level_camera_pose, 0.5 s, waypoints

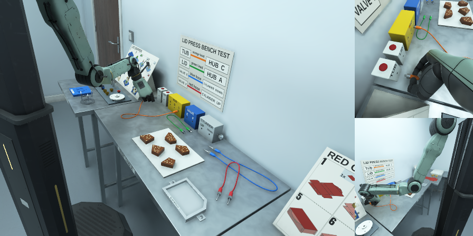R -118 610 1328, 25 81 53, 45 39 -81, 1, tips 23 41 129, 25 67 131, 8 54 77, -14 51 68. Base. Camera 641, 4 49 87, 100 -8 0
R470652582525581553545539419001t500500500i500500500m500500500r500500500 B500500500

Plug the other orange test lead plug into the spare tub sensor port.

R475653585526580553544539419000t501505498i501495498m500500499
